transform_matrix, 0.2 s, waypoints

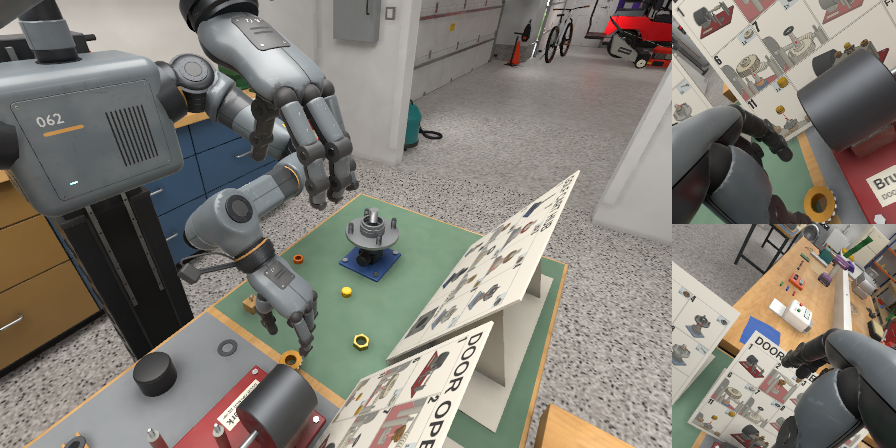R 610 21 404, 0 0 -100, 100 0 0, 96, tips 17 -13 122, 29 106 123, 6 107 125, -18 107 121. L 560 26 79, 2 0 -100, -98 -17 -2, 34, tips 17 -12 124, 27 -81 125, 6 -44 75, -13 -40 66. Camera 843 -201 554, -52 64 -57, 78 63 0
right matrix: -0.001 1.000 -0.001 0.610 1.000 0.001 0.000 0.021 0.000 -0.001 -1.000 0.404; gripper: 0.096; thumb: 0.017 -0.013 0.122; index: 0.029 0.106 0.123; middle: 0.006 0.107 0.125; ring: -0.018 0.107 0.121
left matrix: 0.172 -0.985 0.022 0.560 -0.985 -0.172 0.001 0.026 0.002 -0.022 -1.000 0.079; gripper: 0.034; thumb: 0.017 -0.012 0.124; index: 0.027 -0.081 0.125; middle: 0.006 -0.044 0.075; ring: -0.013 -0.040 0.066

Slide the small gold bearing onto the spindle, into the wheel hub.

right matrix: 0.000 1.000 -0.001 0.611 1.000 0.000 0.000 0.021 0.000 -0.001 -1.000 0.404
left matrix: 0.172 -0.985 0.022 0.558 -0.985 -0.172 0.001 0.027 0.003 -0.022 -1.000 0.060; thumb: 0.017 -0.012 0.123; ring: -0.013 -0.040 0.067
